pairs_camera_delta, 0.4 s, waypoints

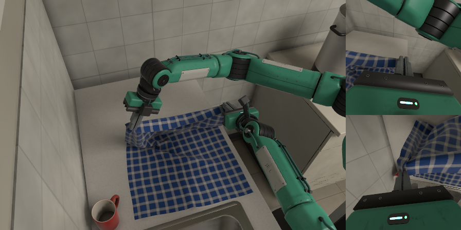R -133 36 929, -39 78 50, 84 9 53, 2. L 197 -34 1008, -29 -44 85, 95 -22 22, 3. Camera 973, 1 -66 -75

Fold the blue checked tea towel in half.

R: position x=+16 y=+96 z=+22 rotation rx=+7.9 ry=+9.2 rz=-6.3 grip=-2 | L: position x=+17 y=+91 z=+17 rotation rx=-10.3 ry=+2.5 rz=-2.3 grip=+3
